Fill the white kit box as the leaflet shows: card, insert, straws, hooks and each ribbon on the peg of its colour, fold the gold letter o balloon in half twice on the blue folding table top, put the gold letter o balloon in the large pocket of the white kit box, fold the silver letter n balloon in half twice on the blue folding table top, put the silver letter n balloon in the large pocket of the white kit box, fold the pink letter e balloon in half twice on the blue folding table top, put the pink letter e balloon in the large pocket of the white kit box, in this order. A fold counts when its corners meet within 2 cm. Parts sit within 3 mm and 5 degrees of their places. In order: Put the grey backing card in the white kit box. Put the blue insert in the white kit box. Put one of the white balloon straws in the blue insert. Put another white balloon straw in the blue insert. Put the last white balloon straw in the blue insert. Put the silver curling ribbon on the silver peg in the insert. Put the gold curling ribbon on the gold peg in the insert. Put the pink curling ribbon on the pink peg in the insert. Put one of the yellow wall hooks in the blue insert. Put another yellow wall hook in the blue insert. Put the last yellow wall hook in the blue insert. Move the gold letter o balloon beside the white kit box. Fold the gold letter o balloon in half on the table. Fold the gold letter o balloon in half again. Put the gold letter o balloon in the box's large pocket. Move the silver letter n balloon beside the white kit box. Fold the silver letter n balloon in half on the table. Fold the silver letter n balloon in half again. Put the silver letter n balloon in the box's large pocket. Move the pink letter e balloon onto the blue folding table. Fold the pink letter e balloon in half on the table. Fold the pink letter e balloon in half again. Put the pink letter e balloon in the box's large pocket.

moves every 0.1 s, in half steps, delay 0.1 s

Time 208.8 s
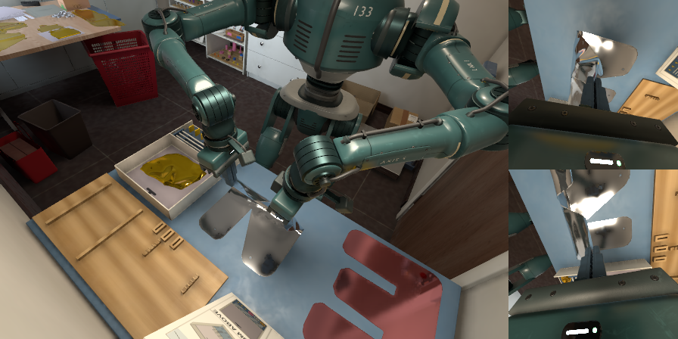C548 R495625341517599499440509420002e454565409 L524625320492598517439509421002e600558330

R468548458 L469548456
R472546465 L476546463500500500500
R481536476 L483538475
R490524487 L490526487
L497512495
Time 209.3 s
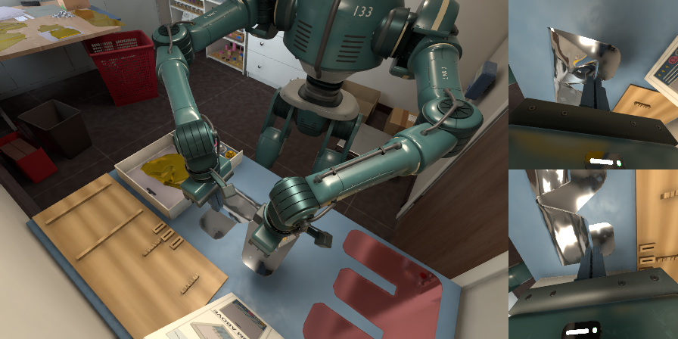C548 R488636333516599499440509420002e459570404 L518636312491598518439509421002e589565333

R499502498
hold
hold
hold
hold
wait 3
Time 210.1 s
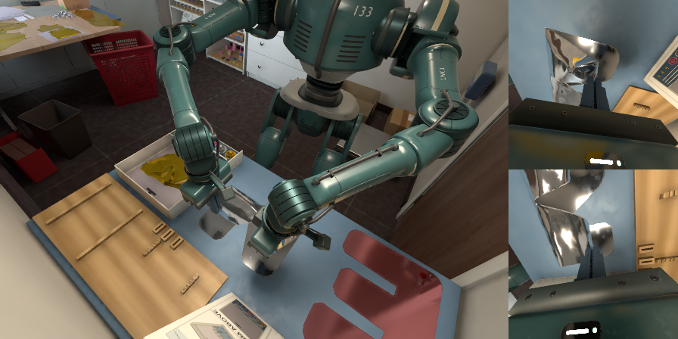C548 R488636332516599498440508420002e459570404 L518636312491598517439509421002e589566333

R498506497500500500514 L498506497500500500514
R496512493500500500526 L496512493500500500526
R496510493 L494512494
R495506496500500500523 L495506496500500500528
R497498499 L499496498
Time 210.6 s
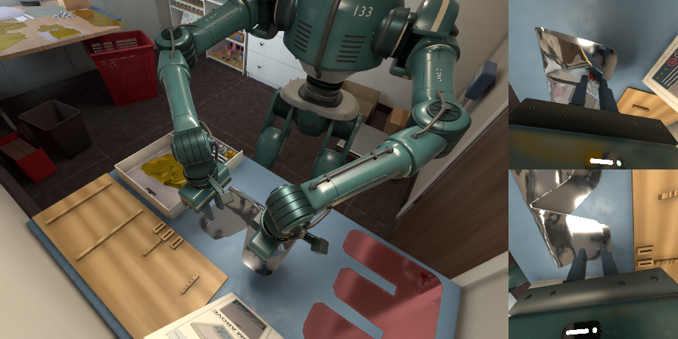C548 R487638331516599498440508420035e461571403 L517638310491598517439509421030e587567334

R501490502500500500540 L503490501
R505484513498500501540 L513490511498500501500e525482487
R512486528497502502540 L525492527497500502500
R518482543494504506540 L545490545495498503500
R526478552492508507540 L562488561496500505500
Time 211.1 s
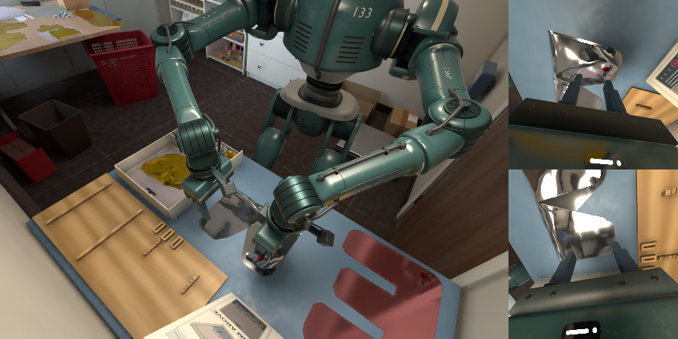C548 R490634337513599495439505421076e455569408 L523636316490598515440506420040e597563330

R532482546496520505534 L573486573494500506500
R538492533502536503500 L582486584492500507500e607472492
R541498522504550502500 L584490594492502510500e605472501
R543504514505558501500 L579500609490502518500
R542506508507562500500 L565512617488504526540
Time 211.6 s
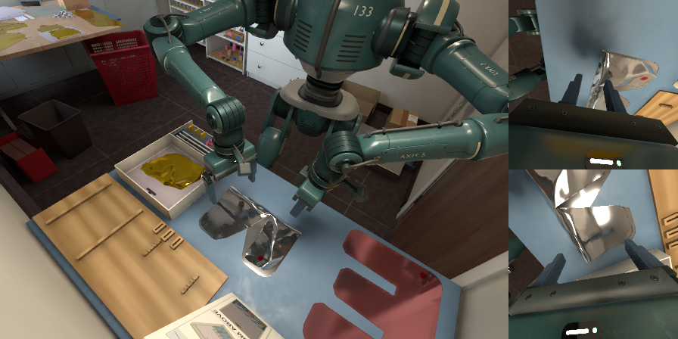C548 R500632345507599492414502449110e453568410 L544634341480598506439493421040e627557329

R540504504505556501500 L540522611488508535540
R535504505505550501500 L519530607488508539539
R534504506505550501500 L511532601488508539500
R535504507505552501500e522498478 L508530595488508539500
R536504506505552501500e521502481 L505526587488508539500
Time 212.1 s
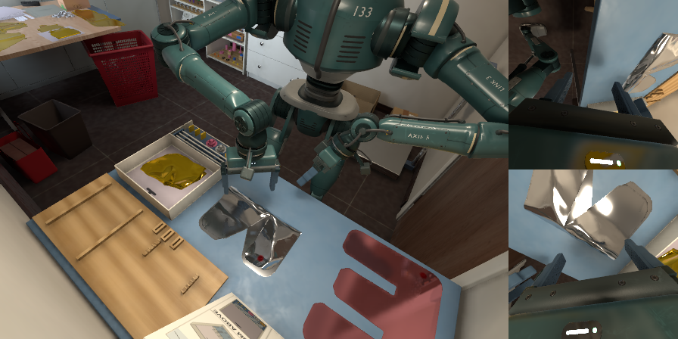C548 R511633347502600494400502498110e459569404 L551641370448585498442463428082e643573336

R541504506505556501500e526506477 L505518567491506531500
R544508507507562500500e527512479 L504512546493504520500
R542506508507562500500 L502506522497504511500
R536504506505556501500 L499504505498502504500
R528502504503540501500
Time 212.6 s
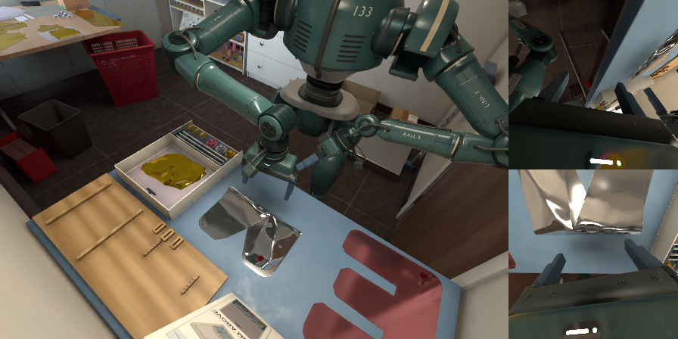C548 R522635349500600499414500551110e466571399 L552644381434575496447450432085e649584343

R518502503502524499500 L499500498500500500500
R508502502502512499500
hold
hold
hold
R498512497
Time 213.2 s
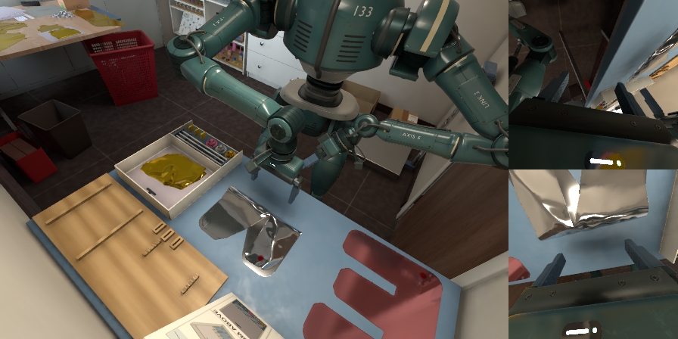C548 R524635349500600500421500561110e468572398 L552644381434575496447450432085e649584343

R495526491
R491538489
R490544487
R489540486
R488534484
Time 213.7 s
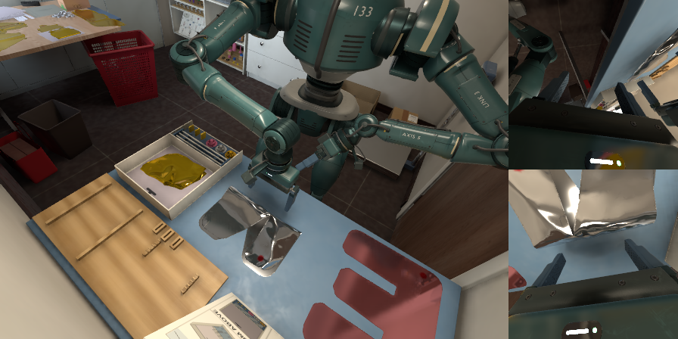C548 R522644347500600501420500561110e470577398 L552644381434575496447450432085e649584343

R486526480
R484520477
R486520480
R490520487
R492516491
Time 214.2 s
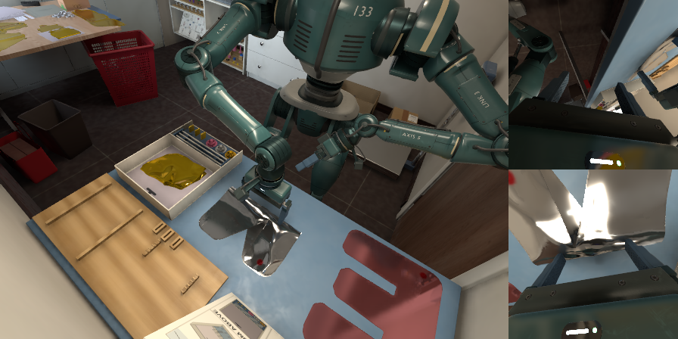C548 R518651341500600501420500560110e472579397 L552644381434575496447450432085e649584343

R496512493
R498508497
hold
hold
R497494499
R493482497
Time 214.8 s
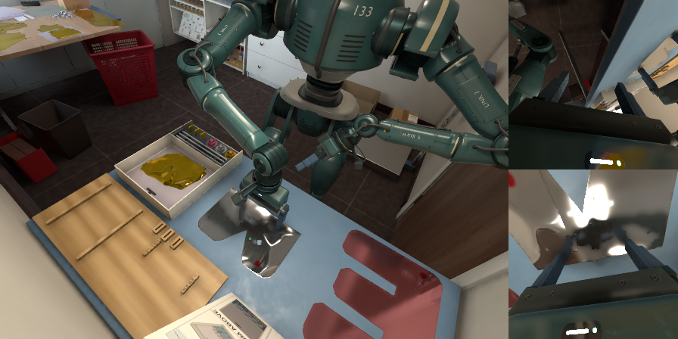C548 R517652340500600500420500560110e472580397 L552644381434575496447450432085e649584343

R484472481
R472472465
R465486453
R464502451
R476518468
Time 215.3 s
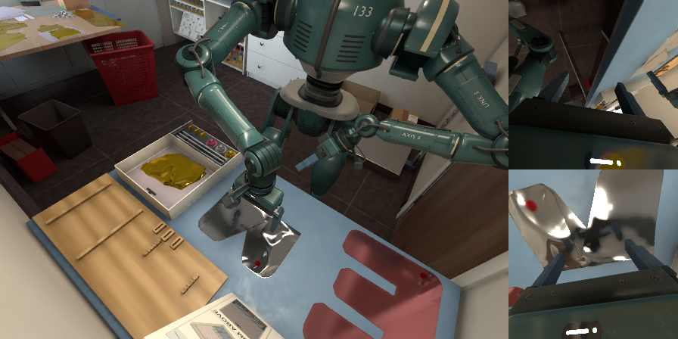C548 R511647332500600501420500561110e475577395 L552644381434575496447450432085e649584343

R491528489
R499528498
R500520500
R500510500
R499508503
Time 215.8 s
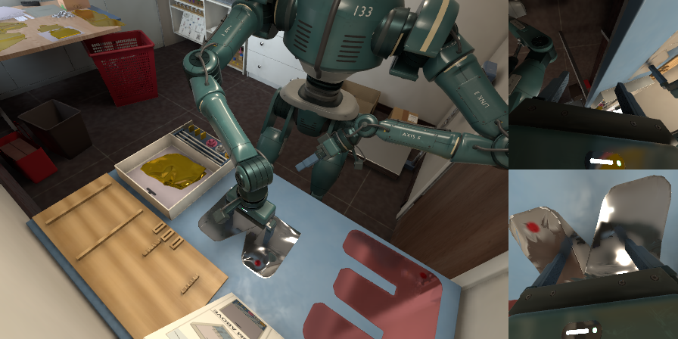C548 R509652329500600500420500560110e477579394 L552644381434575496447450432085e649584343

R504508507500494500500
R509508515500486500500
R513508522500478500500
R515508526500474500500
R517508529502472499500
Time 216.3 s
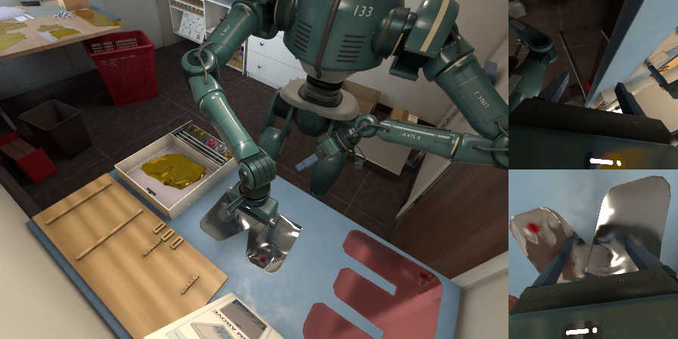C548 R511652332499600499414500550110e475579395 L552644381434575496447450432085e649584343

R519508533502468499500
R522508533502464499500
R521508536502460499500
R521508536502458499500
R523508535502458499500
